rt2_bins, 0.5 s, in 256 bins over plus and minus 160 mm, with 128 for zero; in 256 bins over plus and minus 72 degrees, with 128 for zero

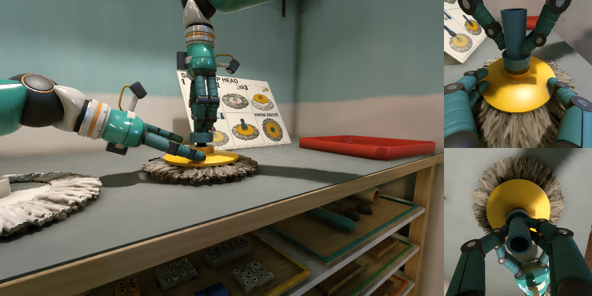R 560 -263 99, 0 1 -100, -98 19 0, 20, tips 0 -19 144, 12 18 146, -12 18 146. L 558 -224 47, 0 -93 -36, -100 3 -9, 100, tips 0 59 145, 12 -57 147, -12 -58 146. Base. Camera 164 -51 108, 82 -55 -14, -56 -83 0

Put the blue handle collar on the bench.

0 127 129 129 128 128 229 245 128 128 128 128 128 128 128 128 128 128 128 128 128 128 128 59 128 128 128 128 128 128 128 129 128 128 128 128
